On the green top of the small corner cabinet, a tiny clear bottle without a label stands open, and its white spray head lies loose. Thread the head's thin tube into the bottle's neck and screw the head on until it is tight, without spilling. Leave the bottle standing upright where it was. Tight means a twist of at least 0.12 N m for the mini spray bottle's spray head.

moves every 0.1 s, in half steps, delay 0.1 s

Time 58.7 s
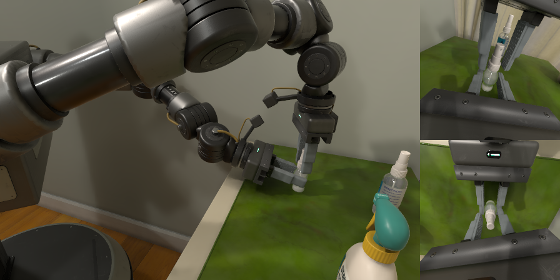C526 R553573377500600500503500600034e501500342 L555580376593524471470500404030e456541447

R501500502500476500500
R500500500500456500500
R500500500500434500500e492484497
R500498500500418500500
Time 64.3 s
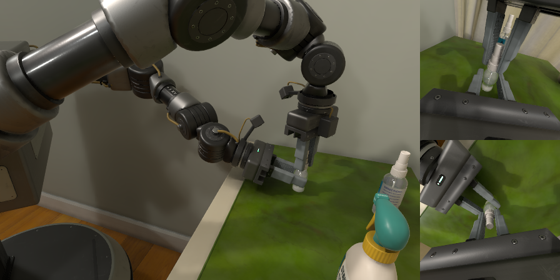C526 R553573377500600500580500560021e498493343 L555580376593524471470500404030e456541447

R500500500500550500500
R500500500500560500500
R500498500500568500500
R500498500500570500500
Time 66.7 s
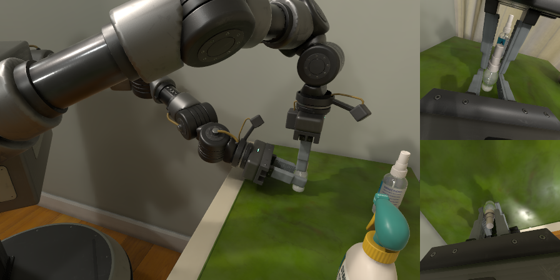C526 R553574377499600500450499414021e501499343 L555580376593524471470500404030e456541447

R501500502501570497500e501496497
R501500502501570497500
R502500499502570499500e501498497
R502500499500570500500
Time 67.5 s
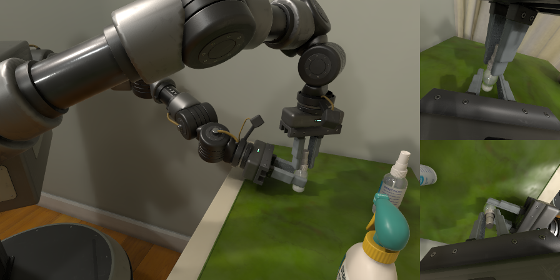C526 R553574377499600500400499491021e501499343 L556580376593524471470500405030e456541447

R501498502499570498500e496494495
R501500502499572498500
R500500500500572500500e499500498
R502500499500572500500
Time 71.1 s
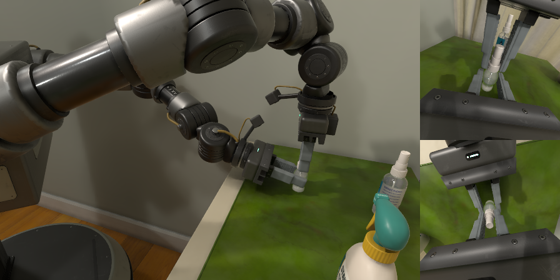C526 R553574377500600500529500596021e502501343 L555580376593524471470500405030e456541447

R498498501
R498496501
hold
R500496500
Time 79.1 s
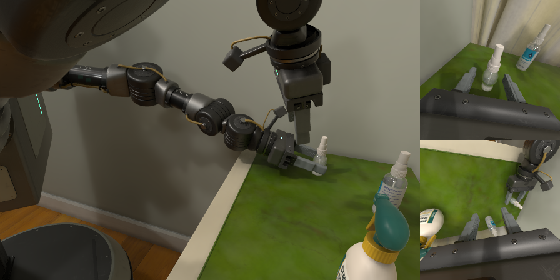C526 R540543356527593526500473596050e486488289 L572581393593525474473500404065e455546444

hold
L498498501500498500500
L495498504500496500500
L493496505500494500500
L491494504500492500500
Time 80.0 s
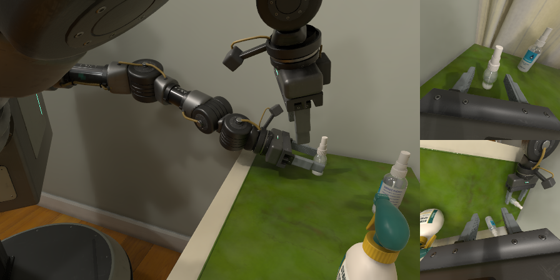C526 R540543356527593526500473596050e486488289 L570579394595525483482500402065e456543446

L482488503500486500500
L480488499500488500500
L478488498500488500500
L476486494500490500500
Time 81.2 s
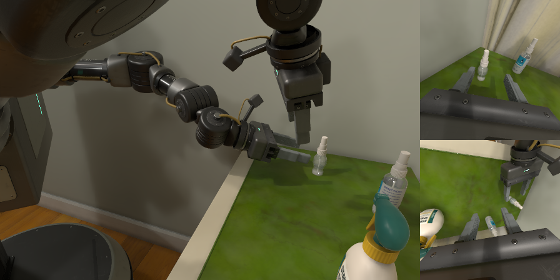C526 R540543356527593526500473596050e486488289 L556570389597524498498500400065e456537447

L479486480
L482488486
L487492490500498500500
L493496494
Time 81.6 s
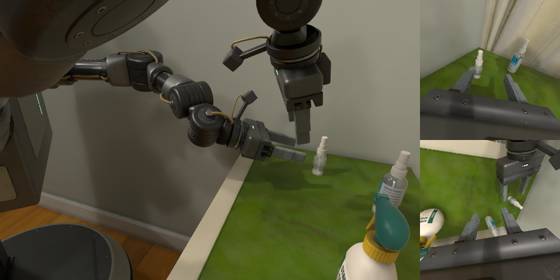C526 R540543356527593526500473596050e486488289 L552567385597524499499500400065e456537447

L497500497
hold
hold
hold
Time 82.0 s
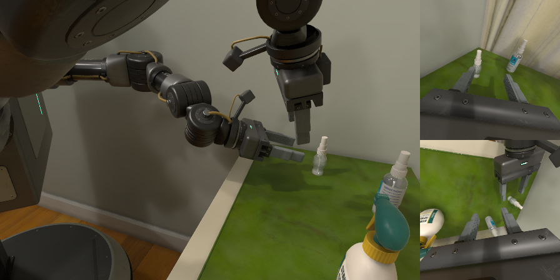C526 R540543356527593526500473596050e486488289 L552567385597524500500500400065e456537446

hold
hold
hold
hold
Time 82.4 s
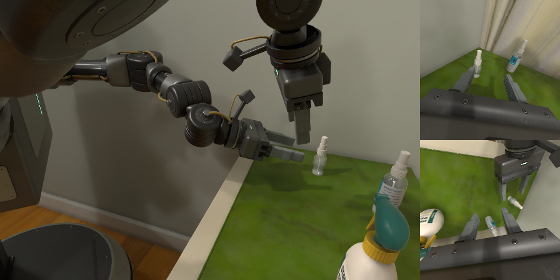C526 R540543356527593526500473596050e486488289 L552567385597524500500500400065e456537446

hold
hold
hold
hold
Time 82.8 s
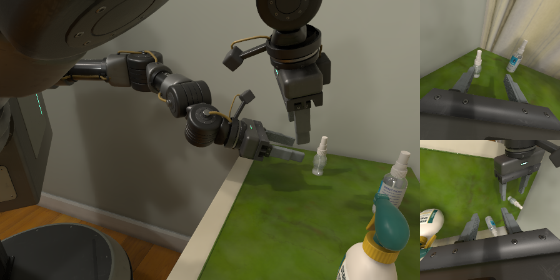C526 R540543356527593526500473596050e486488289 L552567385597524500500500400065e456537446

done
